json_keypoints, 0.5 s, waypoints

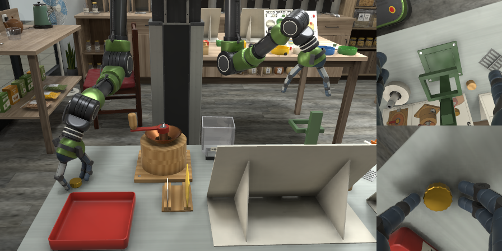R 558 -334 760, 0 0 -100, -82 57 1, 48, tips 0 -33 145, 12 32 147, -12 32 146. L 365 447 990, 0 0 -100, 36 93 0, 126, tips 0 75 145, 12 -74 147, -12 -74 147. Base. Camera 1419 -36 1356, -90 6 -43, 6 100 1
{"right": {"points": [558.6, -333.9, 879.9, 586.0, -353.1, 759.7, 530.1, -314.0, 760.1], "thumb": [0.0, -33.4, 145.0], "index": [11.5, 32.2, 146.8], "middle": [-11.5, 31.7, 146.4]}, "left": {"points": [365.0, 447.0, 1110.1, 390.8, 515.5, 990.2, 338.9, 379.0, 990.0], "thumb": [0.0, 75.2, 145.4], "index": [11.5, -74.1, 146.5], "middle": [-11.5, -74.1, 146.5]}, "base": [0.0, 0.0, 0.000]}

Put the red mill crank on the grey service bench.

{"right": {"points": [558.8, -333.1, 914.3, 597.1, -359.9, 794.0, 519.4, -305.6, 794.6], "thumb": [0.0, -49.8, 145.1], "index": [11.5, 49.4, 146.8], "middle": [-11.5, 49.2, 146.4]}}
